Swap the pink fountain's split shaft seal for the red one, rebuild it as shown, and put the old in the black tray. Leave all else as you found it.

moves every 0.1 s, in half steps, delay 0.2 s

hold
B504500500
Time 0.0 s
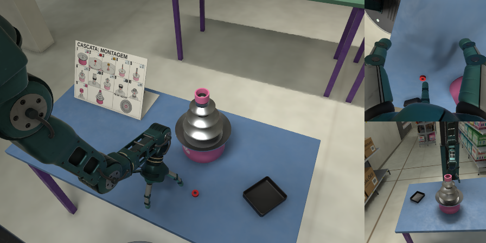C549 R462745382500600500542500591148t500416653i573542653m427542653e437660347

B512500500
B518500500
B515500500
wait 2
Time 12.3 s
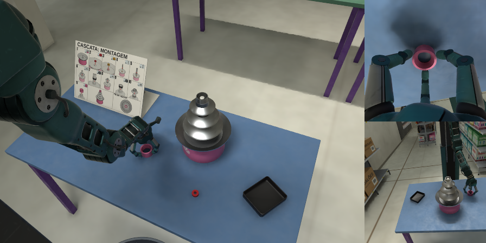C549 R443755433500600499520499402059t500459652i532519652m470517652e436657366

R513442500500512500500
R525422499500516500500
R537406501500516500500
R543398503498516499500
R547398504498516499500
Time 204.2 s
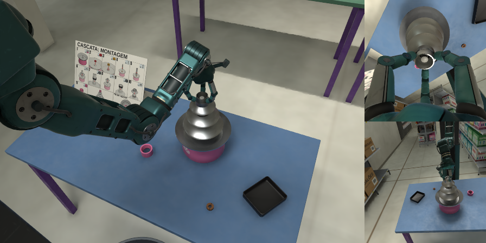C549 R506686439500600499490499400045t500468652i527516653m475515652e462645374

R501498502499388502500
R501498502499388502500
R499498502501388502500t500504500i496498500m503498500
R499500502502390501500t500509500i491495500m508495500
R499498502500406500500t500504500i498499500m502499500
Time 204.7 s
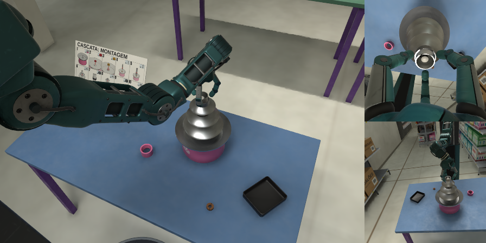C549 R506686439501600499581498442056t500463653i531518653m469518653e474632382

R498498499499446502500t500510497i488493496m512493496
Rt500518492i477487488m523487488
Rt500529486i465480478m535480478
Ri465480478
R498498499501514498500m531482480
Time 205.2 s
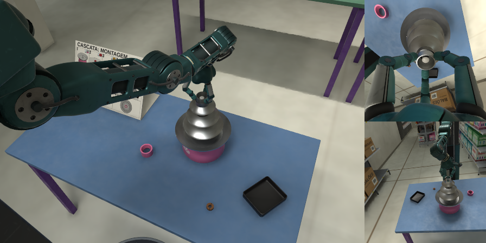C549 R506686439500600500600500503038t500473651i525514652m477513651e480617391

R500498500499552498500
R500498500500588500500
R500498500500606500500
R501498498500612500500
R501498498500614500500
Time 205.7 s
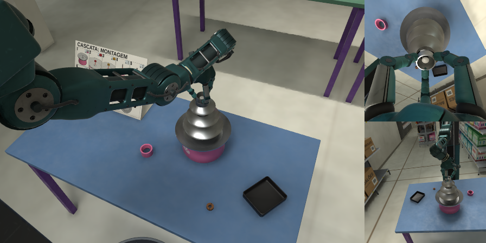C549 R506686439501600499595499469036t500475651i524514651m478513651e477626386

R501498498501614498500
R501498496501612498500
R501498496501612498500
R499498496501612498500
R499498496501602498500t500518492i475486487m523487488
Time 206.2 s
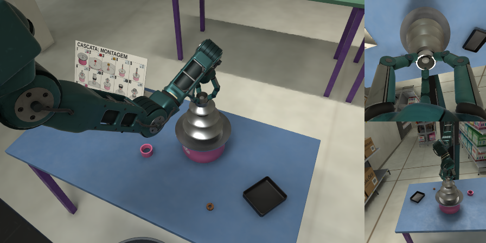C549 R506686440500600499522499402036t500474651i524514651m478513651e466643376

R499498496500564500500t500505498i492495497m507496497
R499498496498524499500t500499500i501500500m499500500
Rt500499500
R499500496499490498500t500499500i501501500m499501500
R501500496498450499500t500499500i502501500m498501500
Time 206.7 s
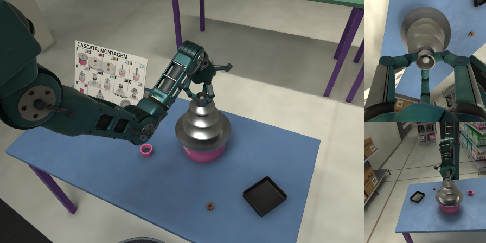C549 R506686440499600500454500411039t500473651i525514652m477513651e459647374

R501500496498410499500t500495500i505503500m494503500
R501500498500390500500t500494500m494504501
R500500500500386500500t500493500m494503501
R502498501500386500500t500497501
R502498501499388502500
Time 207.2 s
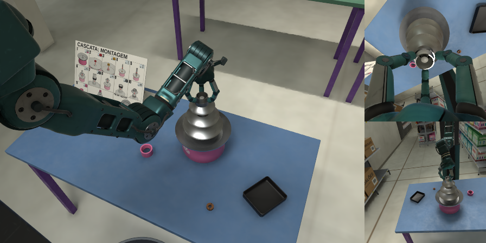C549 R506686439500600499507499400050t500467652i529517652m472516651e464644375

R501500502499388502500
R501500502499390502500t500502500i498499500m502499500
R499500502499392502500t500508500i493496501m507496501
R500498500502400501500t500512500i491495501m509495501
R498498499502436501500t500507498i493496498m507496498
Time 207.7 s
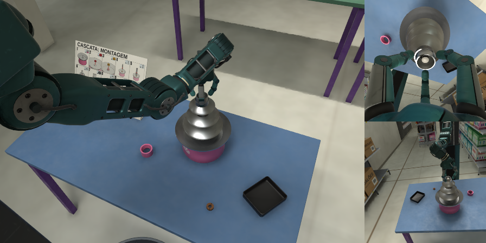C549 R506686439501600499590499456055t500464653i531518652m469518652e476629384

R498498499499476502500t500515494i481489491m519489491
Rt500523489i470483482m529483482
Rt500519491i474485485m524486486
R498496499501506498500t500522490i470482482m528484483
R498498499501538498500t500524488i467481479m530483480
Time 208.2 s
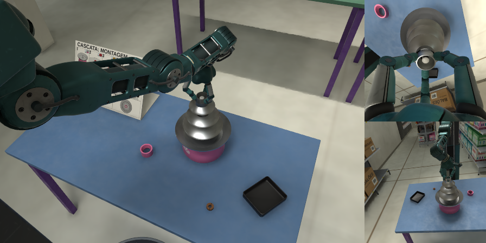C549 R506686439500600500600500503037t500474651i525514652m478513651e480616392

R500498500500576500500m531483480
R501498498500600500500
R501498498500610500500
R501496498500612500500
R499496498500612500500
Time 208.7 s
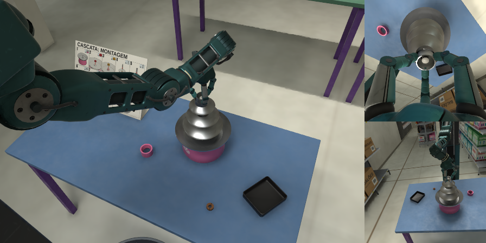C549 R506686440501600499591499458036t500474651i524514652m478513651e476629385

R499496496501612498500
R499496496501612498500
R499496496501614498500
R499496496499612498500t500522489i470483482m528485483
R499496496501580498500t500510496i485491494m513493494
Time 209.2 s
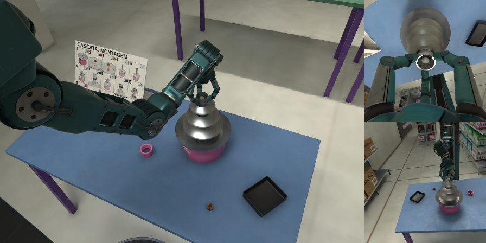C549 R506686440499600499510499401036t500474651i524514652m478513651e465644375

R499498496501536498500t500499500i500500501m500500501
R500498494498510499500i501500500m499500500
Rt500499500i501501500m499501500
R499500496498468499500t500499499i502501499m499501499
R501500498498422499500t500498499i503502499m497502499
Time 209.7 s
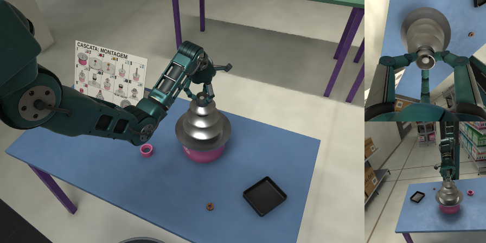C549 R506686440499600500454500411040t500471652i525515653m477513652e459647374

R501500498498394499500t500495500i505503500m493504500
R502500499500388500500t500494501
R502500501502388501500t500495501m495503501
R502500501501388502500t500498501
R499500502499388502500
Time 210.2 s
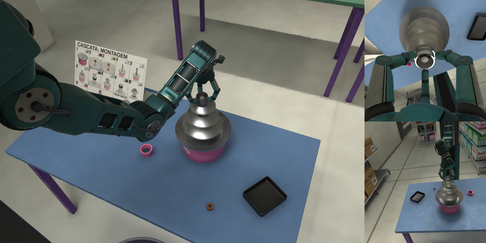C549 R506686439501600499520498402051t500466652i530517652m471517651e465643375

R499500502500388500500
R499498502500390500500t500506500i495497500m505497500
R502498501500396500500t500512500i491495501m510494501
R500498500499420502500t500504499i495497499m505497499
R498498499499460502500t500513495i484491493m516491493
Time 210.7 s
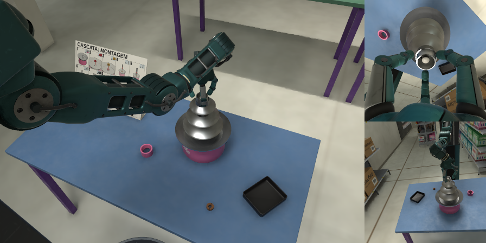C549 R506686439501600500595499467054t500465653i530517652m470518652e476627386

Rt500521490i473484484m525485485
Rt500527487i466481478m532482479
Rt500524488i467481479
R498498499500524500500
R500498500500564500500
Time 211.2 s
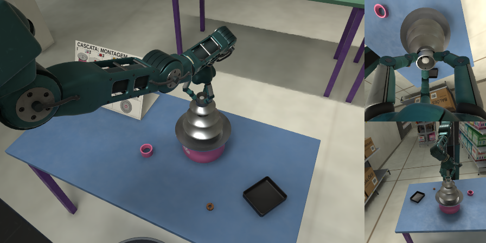C549 R506686439500600500600500504037t500474651i524514651m478513651e480616392

R501498498501594498500m530483481
R499498498501606498500
R501498498500612500500
R501498496500612500500
R499498496500612500500
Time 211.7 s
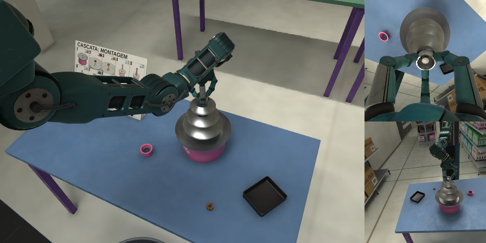C549 R506686440501600500589499455036t500475651i524514651m478513651e474631383

R499498496501614498500
R499498496501612498500
R499498496501612498500
R499498496501596498500t500515494i479488490m519489490
R499498496499554498500t500503499i496498499m504498499
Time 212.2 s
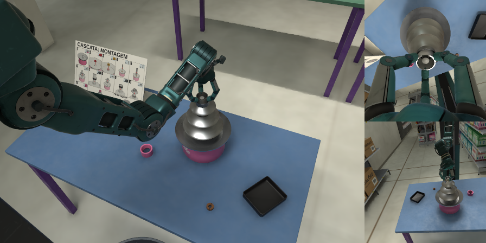C549 R506686440499600499497499400036t500474651i524514651m478513651e463645374

R499500496498518499500t500499500i501500500m499500500
R500500494498504499500t500499500i501501500m499501500
R500500494498484499500t500499500i501501500m499501500
R499500496498440499500t500499500i502501500m498501500
R501502498498404499500t500496499i504502500m495503500
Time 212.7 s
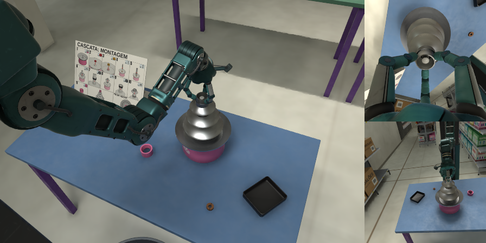C549 R506686440499600500454500411041t500471651i526515652m476514651e459647374

R501502498500388500500t500495500i505503501m494503501
R501500498500386500500t500494500m495503501
R502498501502386501500t500497501
R501500502501388502500m498501501
R501500502499388502500
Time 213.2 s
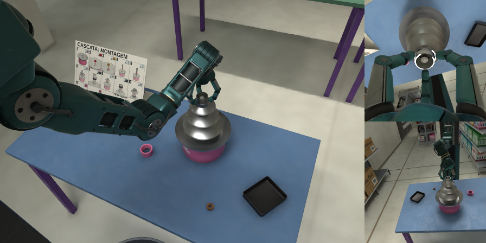C549 R506686439501600499532498405052t500465652i530517652m471517652e467642376

R499498502500390500500t500503500i496498500m503498500
R499498502500394500500t500508500i491495500m509495500
R499498502499406502500t500509501i493496500m507496500
R500498500499444502500t500508498i490494496m510494496
Rt500514494i479488489m519489490
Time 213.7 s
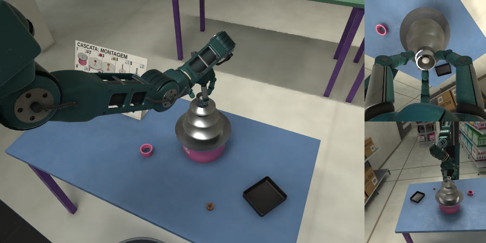C549 R506687439501600500595499469052t500465652i529517653m470517653e477625387

R498500499500498500500t500520489i471483482m528484483
Rt500516492i475486486m523487487
R498496499500510500500t500519491i471483483m527484484
R498496499500546500500t500522489i468482480m530483481
R498496499500582500500
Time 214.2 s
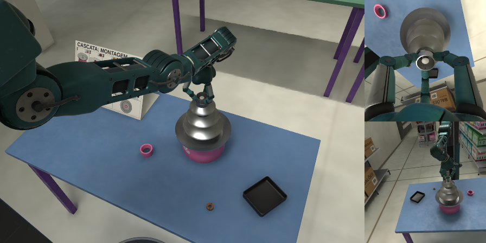C549 R506687440500600500600500503037t500474651i524514651m478513651e480616392

R499496498500602500500
R501496498500610500500
R499496498500612500500
R499498498501612498500
R499498498501612498500
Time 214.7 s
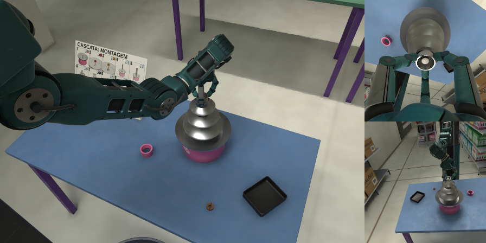C549 R506687440500600499577499437036t500474651i524514651m478513651e473633382

R499496496500614500500
R499496496500614500500
R499496496501608498500t500518492i474485485m524486486
R499496496501570498500t500507498i489494496m510494496
R499496496499528498500t500499500i500500501m500500501
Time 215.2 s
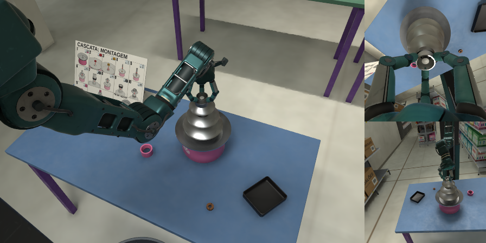C549 R506687440499600499484499401036t500474651i524514651m478513651e462645374

Rt500499500i501501500m499500500
R499498496498496499500t500499499i501501499m499501499
R499500496498460499500t500499499i502501499m498501499
R501502496498416499500t500496500i505503500m495503500
R502502499500392500500t500494501m494504501
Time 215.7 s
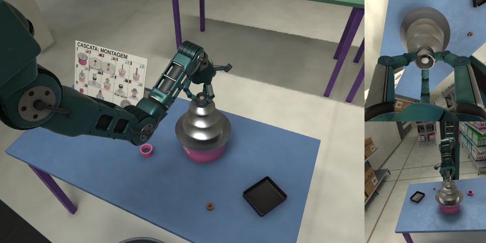C549 R506686440499600500455499411041t500470651i526515652m476514652e459647374

R502500499502388501500t500494501m494503501
R502498501502388501500t500497501i502501501
R500498500500388500500
R500498500499388502500
R502500501499388502500t500502500i498499500m501499500
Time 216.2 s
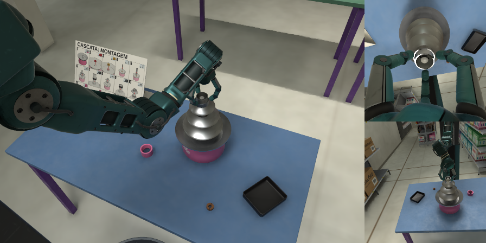C549 R506686439501600499544499410055t500463652i530517652m470517652e468640377

R501500502500392500500t500507500i493496500m506496500
R499500502500398500500t500512500i490494500m509495500
R498498499499428502500t500505499i493496498m506496499
R496498499499468502500t500513495i482489492m517490493
Rt500521489i470482481m527485484
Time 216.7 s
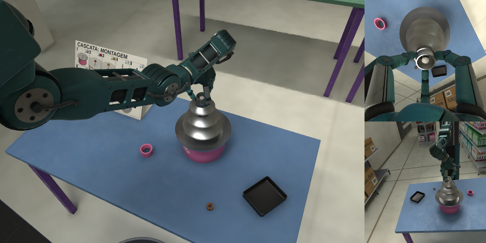C549 R507687439501600500599499489044t500470652i526515653m474515652e478621389

R499498498t500525487i466480477m531482480
Rt500523488m529483481
R498498499500530500500t500523489
R498496499501572498500
R499496498501600498500i467481479
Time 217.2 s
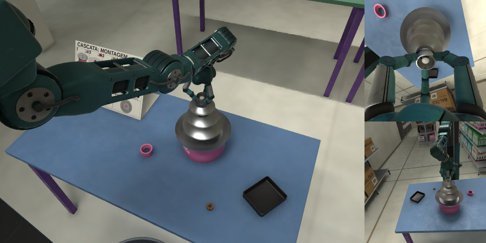C549 R506687439500600500600500503036t500474650i524514652m478513651e480617392

R499498498500608500500
R501496498500612500500
R499496498500612500500
R499496498502612499500
R499496496502614499500
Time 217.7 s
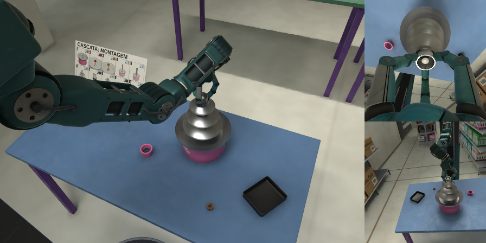C549 R506687439500600498569499428036t500474651i524514652m478513651e472636380

R499496496501614498500
R499496496499612498500
R499496496501588498500t500512495i482489491m516491492
R499496496501546498500t500499500i499500500m501500500
Ri501500500m499500500
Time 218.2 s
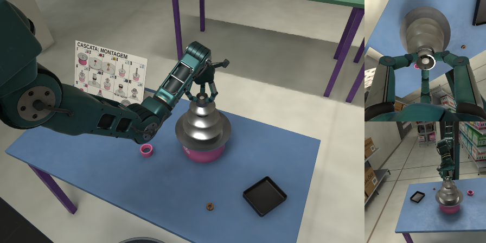C549 R506687440499600499473499404036t500474651i524514652m478513651e461646374

R500498494t500499500i501501500m499501500
R502498494498478499500t500499500i501501500m499501500
R501500496498438499500t500499499i502501500m498501500
R502500499500408500500t500496500i505503500m494504501
R500500500502398501500t500495500m494504501
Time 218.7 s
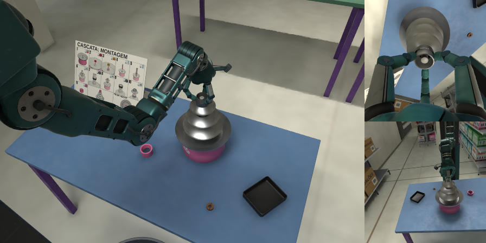C549 R506686439500600499459499409042t500469652i526515652m477513651e459647374

R500500500502398501500t500494501m494503501
R502500501500398500500t500498501
R501500502500396500500t500505501i495497501m505497501
R502498501499398502500t500511500i491495500m509495500
R500498500499422502500t500511500i491495500
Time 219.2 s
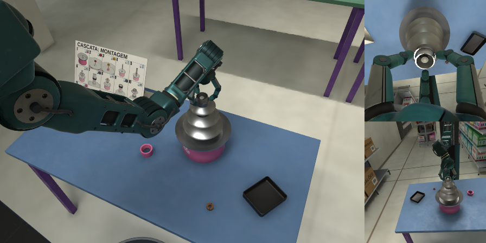C549 R506687439501600499547499412055t500463652i531518652m470517652e469640377

R500498500502462501500t500507498i491495497m509495497
R498500499500490500500t500515493i479488489m518489490
Rt500518491i474485485m523487486
R498498499t500520490i472484483m525486484
R498496499500524500500t500523488i468481479m529483481
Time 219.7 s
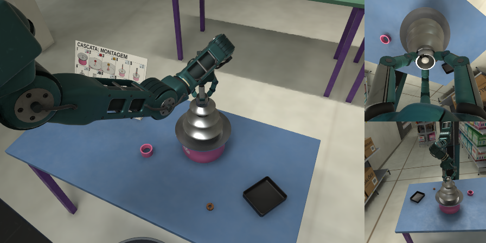C549 R506687439501600500586499450039t500472652i525515653m478513652e475631383

R501496498500564500500t500524488i467481478m530483480
R501496498500592500500
R499496498500602500500i467481479
R499496498501606498500
R500496500501606498500
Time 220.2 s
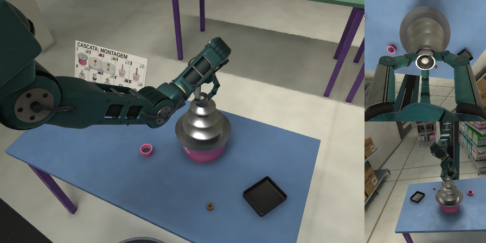C549 R506687439500600499561499421037t500473651i524514652m479512651e471637379

R508498502501608498500t500525488m523487485
R508498502501608498500i465479477m522488486
R510498503501584496500
R511500499501546496500t500527487i466479478m522488487
Ri468480479m527485484
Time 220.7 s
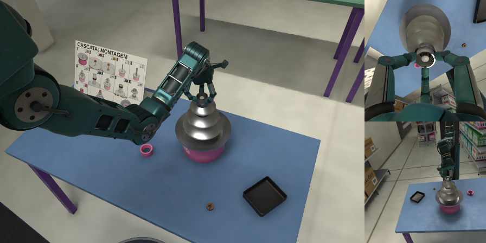C549 R505687439499600499472499404036t500471651i526515652m483510649e460646374

Ri468480479m528484483
Ri469480479
Rt500514495i483489492m515492493
R503498497498504499500t500501500i499500500m500500501
Rt500499500i501500500m499500500
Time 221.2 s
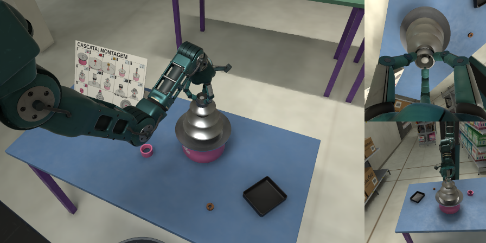C549 R506687439500600500455500410037t500472651i524514652m480512650e459647374

Rt500499500i501501500m499501500
R502494499t500499499i502501499m499501499
R501482498500502500500t500499500i502501500m499501500
R500472500t500494499i506503500m493504500
R500468500t500494500i506503501m492505501
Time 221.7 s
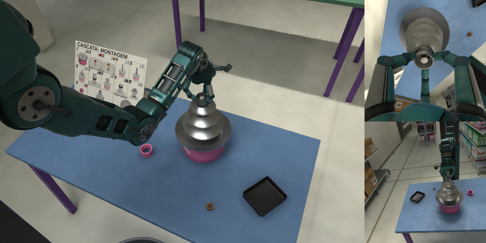C549 R506686439500600499454499411042t500468652i525515652m477514651e459647374

R492464500500496500500t500496500
R480460498500492500500t500499501m496502501
R456466495500486500500m498501501
R424482489498482501500
R402506485498478501500t500494500i506503500m494503500
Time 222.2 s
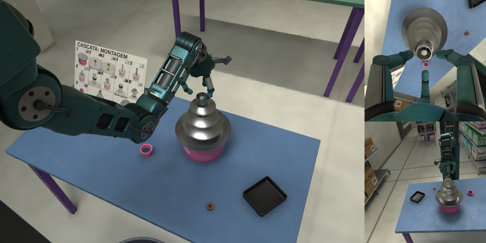C549 R504677439500600500456500410056t500463652i531518652m469518652e460646375

R396530485500478500500t500492500i508504500m493504500
R400550486500478500500
R407566489499480502500
R417576491499482502500m498501500
R421584493499484502500
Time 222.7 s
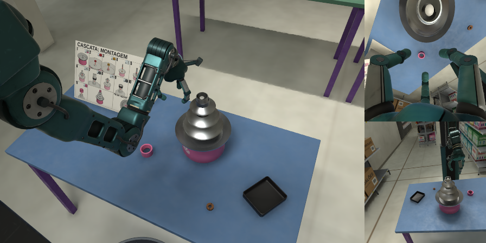C549 R480680436501600500474500403071t500456652i537522652m463522652e447654368

R426590494500484500500
R433596494500484500500
R439600494502486501500
R444604493502486501500
R450606493502484501500
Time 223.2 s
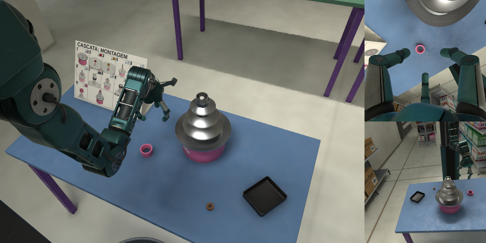C549 R460703434501600498490499401074t500455652i539522652m461522652e436659356

R456604495501484502500
R464602495502486501500
R470596495502486501500
R480580496502488501500
R490556497502492501500
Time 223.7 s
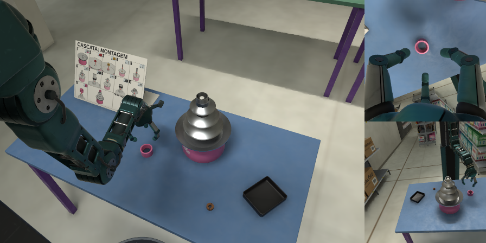C549 R446731432500600499503499400074t500455652i539522652m461523652e432661352

R496538499500494500500
R500530500
R502520501
hold
hold
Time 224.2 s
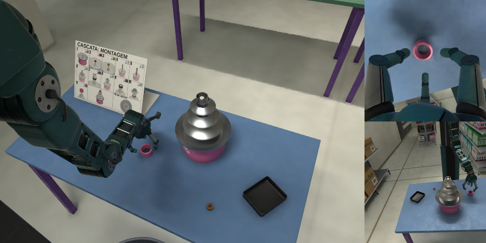C549 R444747432500600499511499401074t500455652i539522652m461523652e433659357

hold
hold
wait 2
R499502502
hold
hold
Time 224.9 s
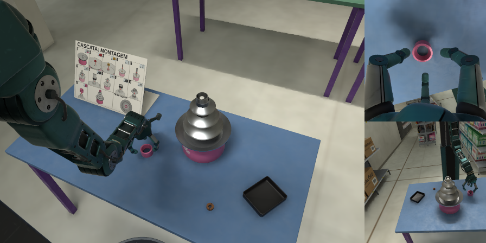C549 R444748432500600499511499401074t500455652i539522652m461523652e433659357

hold
R501500504
R502500509
R501498511
R499498510
hold
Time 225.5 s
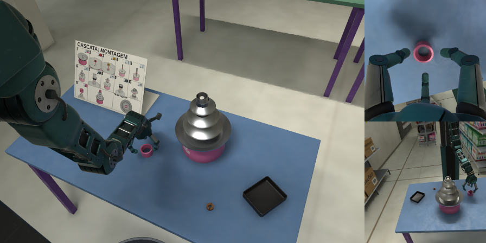C549 R444748433500600499511499401074t500455652i539522652m461523652e434659359

R499500502
hold
hold
R500512500
R501524498
R500536500
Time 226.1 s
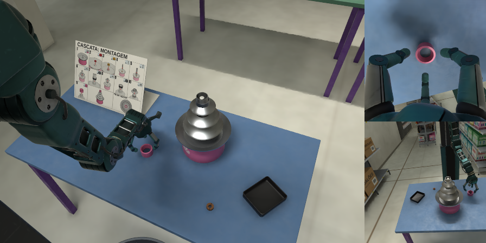C549 R444748434500600499511499401074t500455652i539522652m461523652e434659360

R502540501
R502534501
R501522498
R499512498
hold
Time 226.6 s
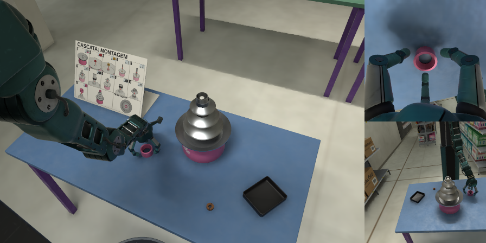C549 R444756434500600499511499401074t500455652i539522652m461523652e435656368

R500502500
hold
Rt500505500i495497500m505497500
Rt500511500i490494500m509495500
Rt500512500i490494500m510494500
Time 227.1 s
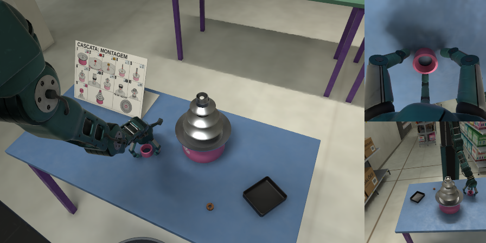C549 R444758434500600499511499401074t500455652i539522652m461523652e436655370

Rt500512500i490494500m510494500
Rt500502500i497499500m502499500
Rt500506498i491495497m509495497
Rt500512495i484491493m516491493
Rt500517494i479488491m521488491
